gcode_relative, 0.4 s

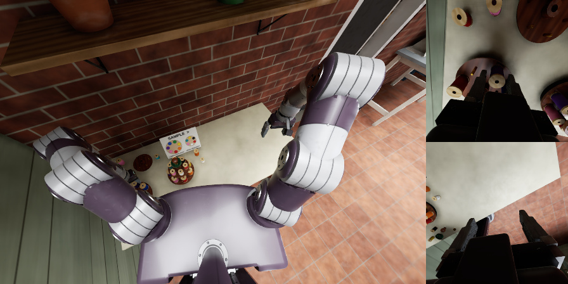R 386 -339 1132, 0 0 -100, 0 -100 0, 94. L 279 420 879, 0 0 -100, 51 -86 0, 45. Base. Camera 10 -5 1736, 51 -5 -86, -10 -100 0

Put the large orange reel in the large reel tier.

T2 G91 G1 X-0.2 Y-0.2 Z3.4 A0.1 B0.2 C0.1 S41.4
